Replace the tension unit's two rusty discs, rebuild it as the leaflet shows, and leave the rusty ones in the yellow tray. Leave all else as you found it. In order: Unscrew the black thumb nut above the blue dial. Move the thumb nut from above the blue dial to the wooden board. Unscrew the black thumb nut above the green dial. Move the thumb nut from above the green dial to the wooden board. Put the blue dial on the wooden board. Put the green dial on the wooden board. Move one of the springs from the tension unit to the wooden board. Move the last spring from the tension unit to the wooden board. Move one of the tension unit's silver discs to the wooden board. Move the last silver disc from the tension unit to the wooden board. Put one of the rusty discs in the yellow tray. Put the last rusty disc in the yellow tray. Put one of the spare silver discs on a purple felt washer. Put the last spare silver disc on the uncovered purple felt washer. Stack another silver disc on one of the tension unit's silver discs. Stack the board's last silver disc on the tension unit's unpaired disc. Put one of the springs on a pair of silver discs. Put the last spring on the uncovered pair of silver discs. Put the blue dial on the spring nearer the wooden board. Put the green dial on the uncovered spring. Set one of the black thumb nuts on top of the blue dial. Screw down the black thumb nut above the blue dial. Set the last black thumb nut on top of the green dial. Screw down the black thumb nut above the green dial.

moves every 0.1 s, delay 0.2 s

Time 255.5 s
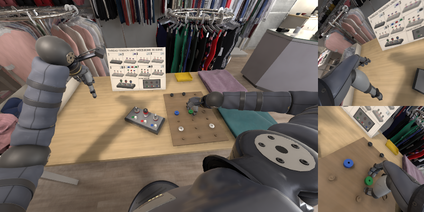C548 R552633353500600500476500597040t515519625i524575626m506575625r490540566l479540559e624555291 L425580344500600500547500412096t515512623i521394624m504394625r487393622l472396602e407585269

R501497500
R501493500
R500490501
R498487501
R496483501
R493478501
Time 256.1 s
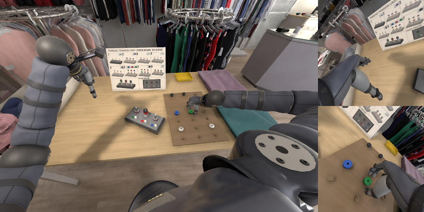C548 R552631353500600500476500597040t515519625i524575626m506575625r490540566l479540559e624555290 L425580344500600500547500412096t515512623i521394624m504394625r487393622l472396602e407585269

R484476499
R474477497
R466481495
R461484494
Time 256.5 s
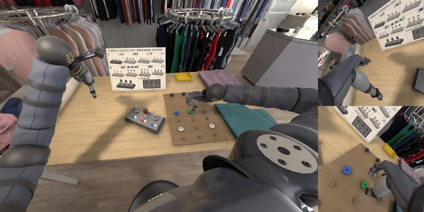C548 R548622354500600500476500597040t515519625i524575626m506575625r490540566l479540559e624555291 L425580344500600500547500412096t515512623i521394624m504394625r487393622l472396602e407585269

R458487491e477504537
R458488489e473502539
R458489488e469501538
R459490488e466501536
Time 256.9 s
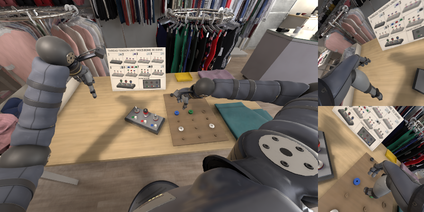C548 R532615350500600500476500597040t515519625i524575626m506575625r490540566l479540559e616558305 L425581344500600500547500412096t515512623i521394624m504394625r487393622l472396602e407585269

R460492486e463501534
R461494483e461501532
R465495482e462501527
R470495483e465500522
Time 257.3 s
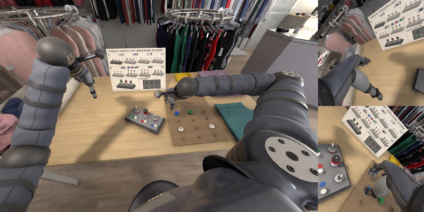C548 R514611345500600500476500597040t515519625i524575626m506575625r490540566l479540559e601559321 L425581344500600500547500412096t515512623i521394624m504394625r487393622l472396602e407585269

R476500485e470500517
R481505488t500502499i500498499
R487509492m500498500
R493513495t500502500i500498500m500497500
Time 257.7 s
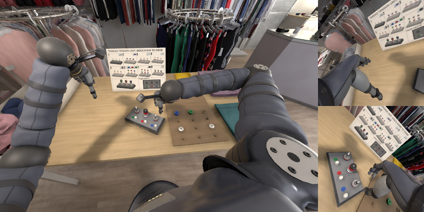C548 R500609338500600500476500597040t515519625i524575626m506575625r490540566l479540559e586558331 L425580344500600500547500412096t515512623i521394624m504394625r487393622l472396602e408585269

R497515497t500504500m500499500
R500515499t500501500i500499500m500498500
R501511500t500504500i499498500m500498500
R501507500t500499500i500499500m500499500
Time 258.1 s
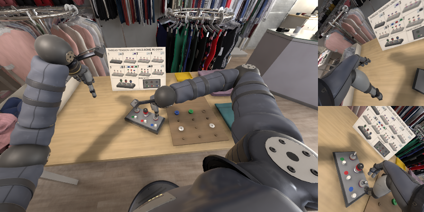C548 R496613335500600500476500597035t515522624i524572625m506572625r490540566l479540559e581560333 L425579344500600500547500412096t515512623i521394624m504394625r487393622l472396602e408584269

R501504500
hold
hold
hold
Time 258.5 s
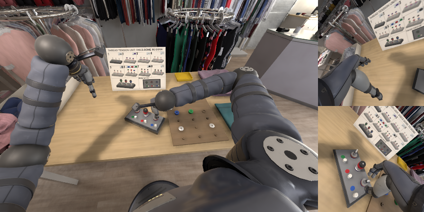C548 R497617335500600500476500597033t515523624i524571625m506571625r490540566l479540559e581562333 L425580344500600500547500412096t515512623i521394624m504394625r487393622l472396602e408584269

R500502500t500503500i500499500m500499500
R500504501t500505500i500498500m500498500r500500498l500500498
R500506500t500501500i500499500m500500501r500500501l500499500
R500508500t500504499i500497500m500498500r500500499l500500499
R499508500t500501500i500497500m500497500r500500501l500500501
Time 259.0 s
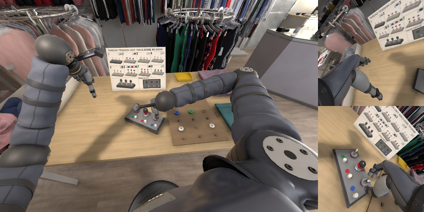C548 R497618335500600500476500597030t515525624i524570625m506570625r490540565l479540559e581563333 L425580344500600500547500412096t515512623i521394624m504394625r487393622l472396602e408584269

R499507500t500503500i500499500m500498500
R500506500t500504499i499498499m500498499r500500498l501500499
R500505499t500501500i500499500m500499500r500500501l501500501
R500503499t500503499i500497499m500497499r500500499l500500499
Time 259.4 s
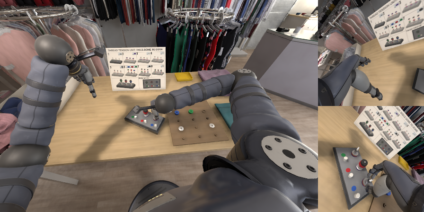C548 R497621335500600500476500597025t515527624i524567625m506568625r490540566l478539559e581564333 L425580344500600500547500412096t515512623i521394624m504394625r487393622l472396602e408584269

Ri500498500r500500497l500500498
Rt500499500i500501500m501500500r500500501l500500501
Rt500501500i500500501m500500501r499500500l501500500
Rt500501501i500497501m500497501r500500502l500500502
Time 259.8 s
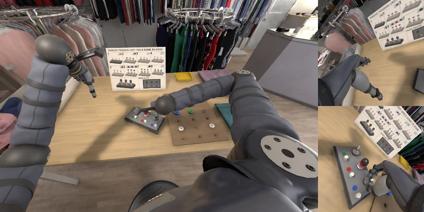C548 R497623335500600500476500597019t515531623i524564624m506565624r490540564l479539558e581565333 L425580344500600500547500412096t515512623i521394624m504394625r487393622l472396602e408584269

Rm500496500r500500501
Rt500499501i500499500m500499500
Rt500505499i500497499m500497499r500500499l500500498
Rt500501500m500499500r500500501l501500500
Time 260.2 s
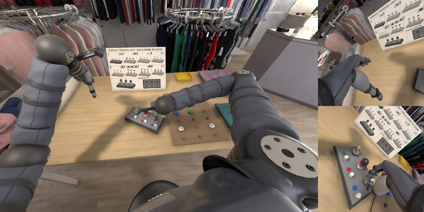C548 R497623335500600500476500597017t515531624i524563626m506563625r490540565l479539559e581565333 L425580344500600500547500412096t515512623i521394624m504394625r487393622l472396602e408584269

Rt500503499i500497499m500498499r500500499l500500499
Rt500502501i500497501m500496501r500500501l500500501
Rt500502500i499500500m500499500r500500499
Rt500500501i500499500m500499500r500500501
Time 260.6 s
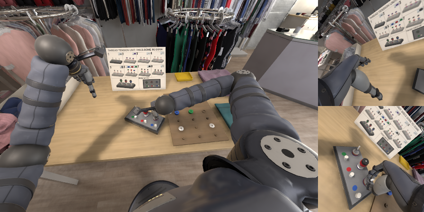C548 R497623335500600500476500597012t515533624i524560625m506561625r490540566l479539559e581565333 L425580344500600500547500412096t515512623i521394624m504394625r487393622l472396602e408584269

Rt500502499i500498499m500499499
Rt500505498i500496499m500497499r500501498l500500498
Rr500500497
Rr500500497l501500497
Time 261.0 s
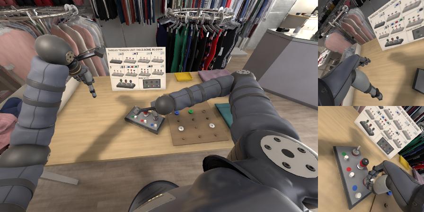C548 R497623335500600500476500597010t515534624i524559625m506559625r490540566l479539559e581565333 L425580344500600500547500412096t515512623i521394624m504394625r487393622l472396602e408584269

Rr500500497
Rt501503500r500500497l501501498
Rl500501498
Rr500501498
